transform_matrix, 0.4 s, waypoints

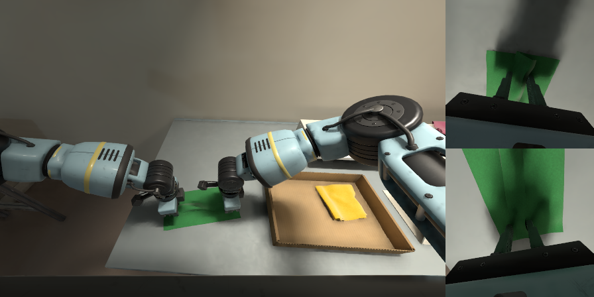R 419 -22 15, 3 0 -100, 99 15 3, 29. L 407 169 15, 3 0 -100, 99 15 3, 31. Base. Head 0 46. Camera 162 0 577, 70 0 -72, 0 -100 0
right matrix: -0.148 0.989 0.032 0.419 0.989 0.148 -0.004 -0.022 -0.008 0.031 -0.999 0.015; gripper: 0.029
left matrix: -0.147 0.989 0.034 0.407 0.989 0.147 0.003 0.169 -0.002 0.034 -0.999 0.015; gripper: 0.031
base: 0.000 0.000 0.000
head: -0.001 0.798

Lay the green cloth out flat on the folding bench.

right matrix: -0.148 0.989 0.032 0.415 0.989 0.148 -0.004 -0.022 -0.008 0.031 -0.999 0.015; gripper: 0.021
left matrix: -0.147 0.989 0.033 0.403 0.989 0.147 0.003 0.169 -0.002 0.033 -0.999 0.015; gripper: 0.024
